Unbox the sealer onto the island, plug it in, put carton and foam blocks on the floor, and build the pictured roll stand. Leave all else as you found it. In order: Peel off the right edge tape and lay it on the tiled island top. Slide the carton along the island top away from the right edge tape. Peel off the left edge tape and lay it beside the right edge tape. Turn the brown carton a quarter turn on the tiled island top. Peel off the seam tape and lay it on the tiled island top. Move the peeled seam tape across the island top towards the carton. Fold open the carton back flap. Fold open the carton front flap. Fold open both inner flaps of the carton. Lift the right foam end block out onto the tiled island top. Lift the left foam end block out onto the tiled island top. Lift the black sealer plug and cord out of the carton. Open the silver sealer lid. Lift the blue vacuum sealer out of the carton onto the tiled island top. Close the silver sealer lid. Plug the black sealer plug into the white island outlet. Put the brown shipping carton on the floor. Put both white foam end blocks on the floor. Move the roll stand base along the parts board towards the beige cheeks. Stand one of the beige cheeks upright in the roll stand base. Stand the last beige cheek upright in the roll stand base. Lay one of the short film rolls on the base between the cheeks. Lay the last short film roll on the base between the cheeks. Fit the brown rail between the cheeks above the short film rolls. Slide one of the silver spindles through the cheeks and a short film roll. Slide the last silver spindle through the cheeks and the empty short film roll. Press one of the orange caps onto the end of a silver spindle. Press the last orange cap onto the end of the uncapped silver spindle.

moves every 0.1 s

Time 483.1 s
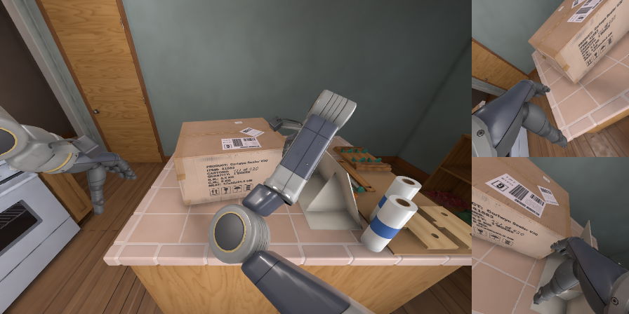C531 R546573362500600500504500600096t515488623i521606624m504606625r487607622l472604602e503567295 L426569326500600500496500400096t515512623i521394624m504394625r487393622l472396602e375560257 E502531

R501499499 L501499499
R501498499 L501498499
R501495499e500495500 L501494498e500495500
R501490498e500490500 L502489498e500489500
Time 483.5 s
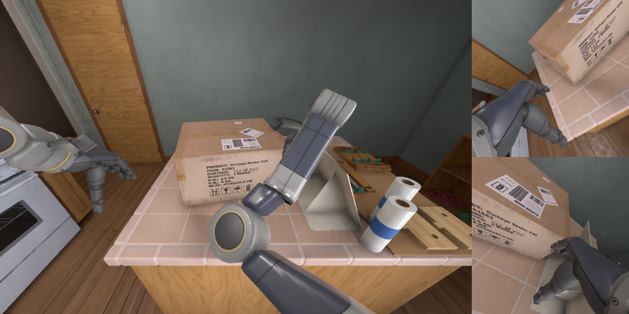C531 R546573362500600500504500600096t515488623i521606624m504606625r487607622l472604602e503568295 L426568325500600500496500400096t515512623i521394624m504394625r487393622l472396602e375560257 E502531

R501485498e500486500 L502485499e500486501
R501481498e501483501 L501481499e500484502
R501477499e501479501 L501477499e500480502
R501475499e501477501 L501475499e500477501
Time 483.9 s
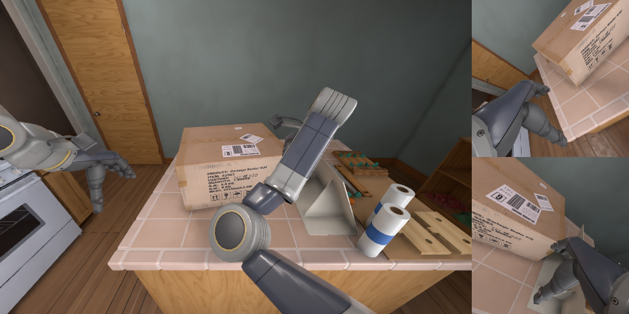C531 R546572362500600500504500600096t515488623i521606624m504606625r487607622l472604602e503568295 L426567326500600500496500400096t515512623i521394624m504394625r487393622l472396602e375560257 E502531

R502476499e501478501 L501476498e500477501
R502477499e501478501 L501477498e500478501
R501479499e500479500 L501478499e500479501
R501478498e500479500 L501477499e500478501
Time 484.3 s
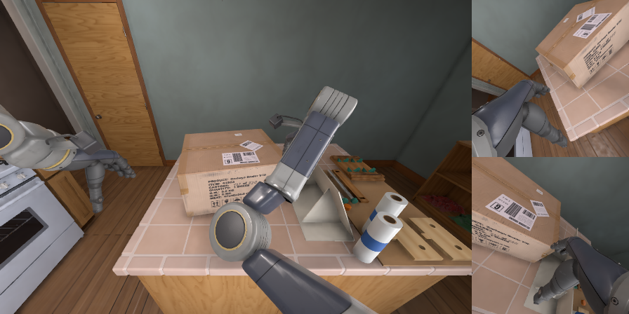C531 R546572362500600500504500600096t515488623i521606624m504606625r487607622l472604602e503568295 L426567326500600500496500400096t515512623i521394624m504394625r487393622l472396602e375560257 E502531

R501478498e500478500 L501477498e500478501
R501478499e500478500 L501478498e500479501
R501478499e500479500 L502478499e500479501
R501480499e501480500 L502480499e500480501
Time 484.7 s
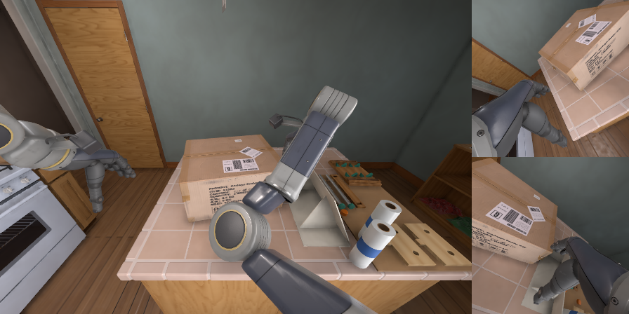C531 R546571362500600500504500600096t515488623i521606624m504606625r487607622l472604602e503567295 L426567326500600500496500400096t515512623i521394624m504394625r487393622l472396602e375560257 E502531

R502480498e500480500 L501479499e500480501
R502477498e501478501 L501477499e500478501
R501477499e501478501 L501477498e500478501
R501477499e500478500 L501477498e500478501
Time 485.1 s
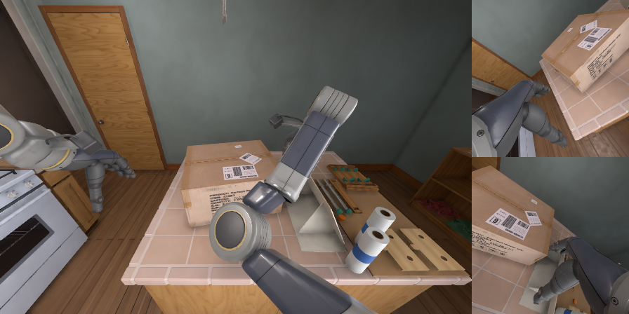C531 R546571362500600500504500600096t515488623i521606624m504606625r487607622l472604602e503566295 L426567325500600500496500400096t515512623i521394624m504394625r487393622l472396602e375559257 E502531

R501478498e500478500 L501477498e500478501
R501478498e500479500 L502477499e500478501
R501479499e501480501 L502479499e500479501
R502478499e501479501 L501478498e500479501
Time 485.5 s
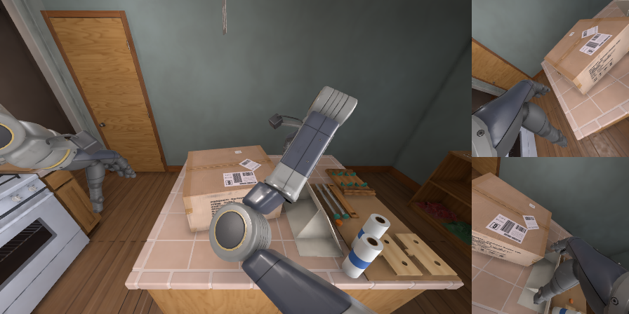C531 R546572362500600500504500600096t515488623i521606624m504606625r487607622l472604602e503568295 L426567326500600500496500400096t515512623i521394624m504394625r487393622l472396602e375560257 E502531

R502478498e500478500 L501478498e500479501
R501480498e500479500 L501480498e500480500
R501484499e499483499 L502484499e499483499
R501489499e499488499 L502488499e500487500
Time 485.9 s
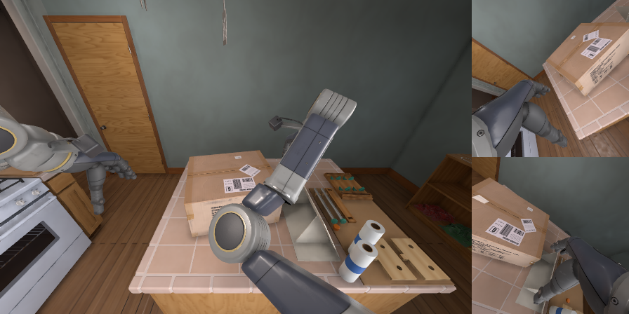C531 R546573362500600500504500600096t515488623i521606624m504606625r487607622l472604602e503568295 L426568326500600500496500400096t515512623i521394624m504394625r487393622l472396602e375560257 E502531

R501494498e500494500 L501493498e500494500
hold
hold
hold
hold
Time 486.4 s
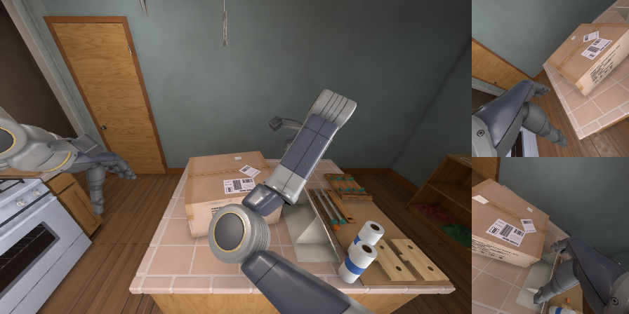C531 R546573361500600500504500600096t515488623i521606624m504606625r487607622l472604602e503567295 L426568325500600500496500400096t515512623i521394624m504394625r487393622l472396602e375560257 E502531

E499506
E496522
E493538
E492541
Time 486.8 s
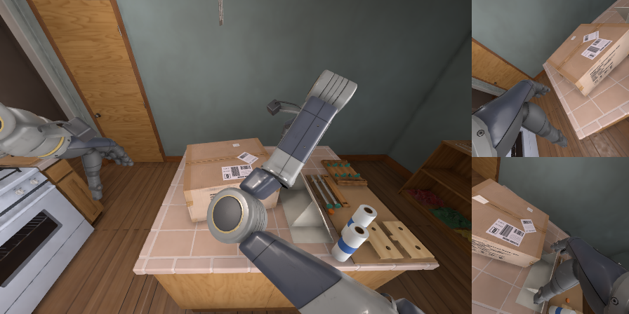C537 R543571363500600500502500600096t515488623i521606624m504606625r487607622l472604602e501565296 L424566325500600500498500400096t515512623i521394624m504394625r487393622l472396602e374557255 E501537

E495529
L502499499
hold
hold
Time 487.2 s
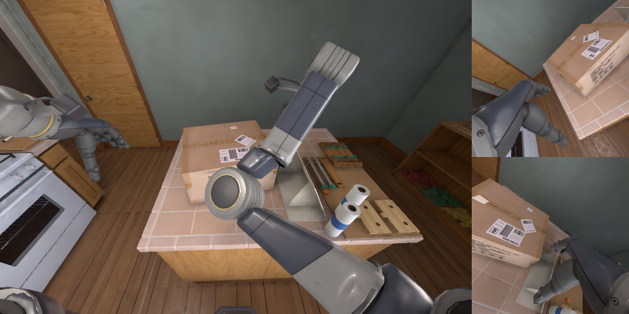C541 R542569364500600500500500600096t515488623i521606624m504606625r487607622l472604602e501563296 L423565324500600500500500400096t515512623i521394624m504394625r488393622l472396602e374556254 E500541

hold
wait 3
B499503498
B498508495
B496513493
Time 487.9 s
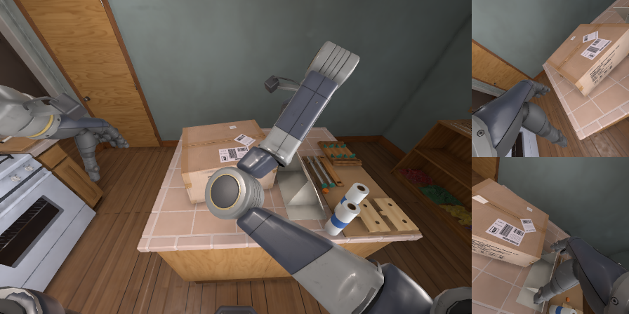C541 R541569364500600500500500600096t515488623i521606624m504606625r487607622l472604602e500563296 L423564324500600500500500400096t515512623i521394624m504394625r488393622l472396602e373556254 E500541

B495517491
B494522488
B493527485
R500499499 B491531482
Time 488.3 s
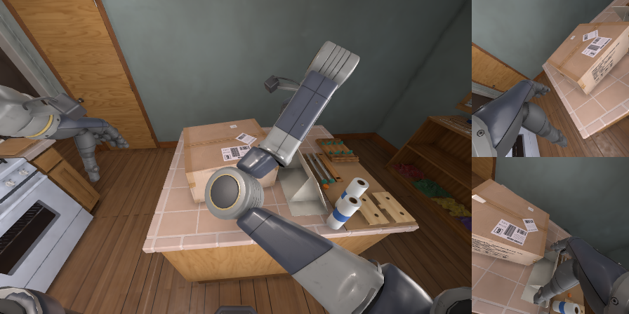C541 R541569364500600500500500600096t515488623i521606624m504606625r487607622l472604602e501563297 L423565324500600500500500400096t515512623i521394624m504394625r487393622l472396602e375556254 E500541

B490534480
B490538478
B489542476
B488546474
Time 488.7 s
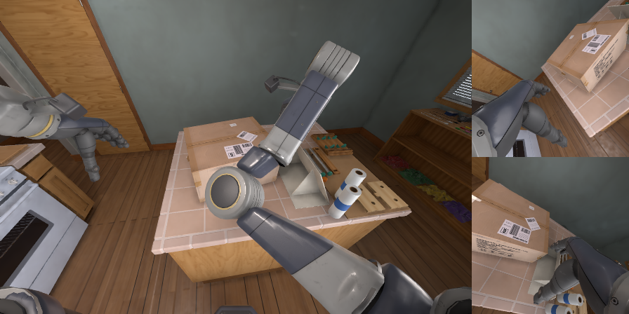C541 R541569364500600500500500600096t515488623i521606624m504606625r487607622l472604602e500563296 L423565324500600500500500400096t515512623i521394624m504394625r487393622l472396602e373556254 E500541

B487549472
B487551470
B486554469
B486556468
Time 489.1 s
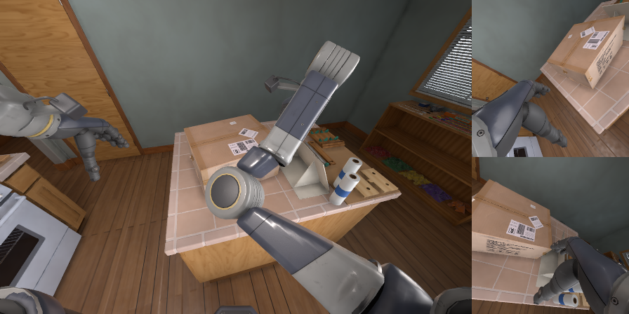C541 R541569364500600500500500600096t515488623i521606624m504606625r487607622l472604602e503563297 L423565325500600500500500400096t515512623i521394624m504394625r487393622l472396602e376556254 E500541

B485558467
B485559466
B484560465
B484561465
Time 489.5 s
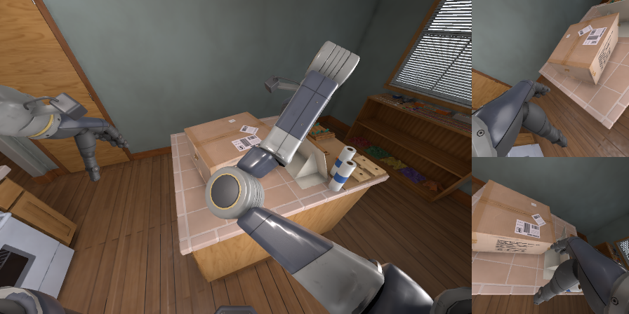C541 R541569364500600500500500600096t515488623i521606624m504606625r487607622l472604602e503563298 L423565325500600500500500400096t515512623i521394624m504394625r488393622l472396602e377556254 E500541

B484562465
B484562465
B484561465
B485560466
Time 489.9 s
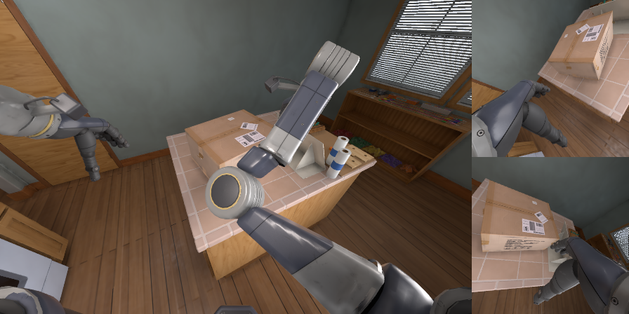C541 R542569365500600500500500600096t515488623i521606624m504606625r487607622l472604602e503563298 L423565325500600500500500400096t515512623i521394624m504394625r487393622l472396602e377556254 E500541

B485559466
B485558467
B485556468
B486554469
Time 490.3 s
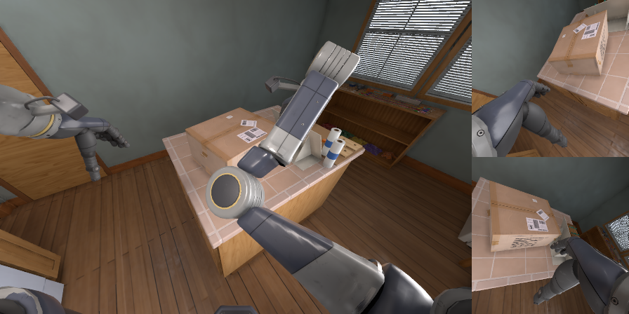C541 R542569365500600500500500600096t515488623i521606624m504606625r487607622l472604602e503563298 L423565325500600500500500400096t515512623i521394624m504394625r487393622l472396602e377556254 E500541

B487551470
B488548472
B488545474
B489542476
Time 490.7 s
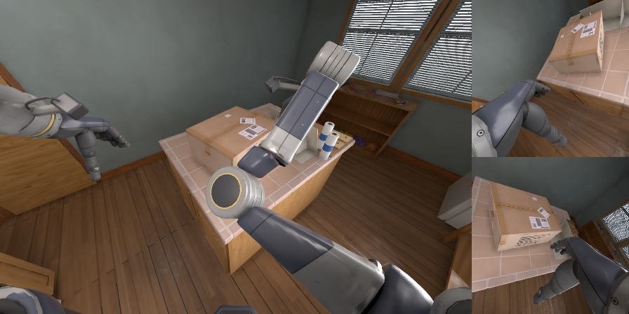C541 R542569365500600500500500600096t515488623i521606624m504606625r487607622l472604602e503563297 L423565325500600500500500400096t515512623i521394624m504394625r487393622l472396602e376556254 E500541

B490538479
B490534481
B491530483
B493526485
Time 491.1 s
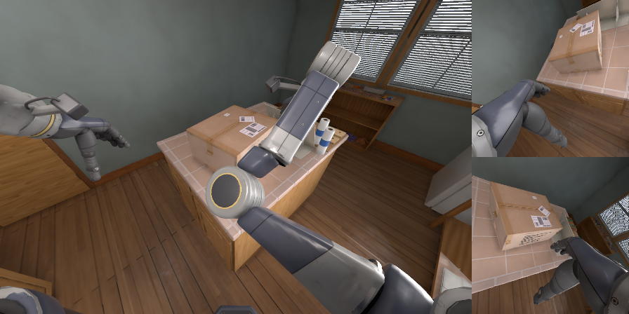C541 R542569364500600500500500600096t515488623i521606624m504606625r487607622l472604602e502563297 L424565325500600500500500400096t515512623i521394624m504394625r487393622l472396602e375556255 E500541

B494521487
B495517490
B497512493
B498507496
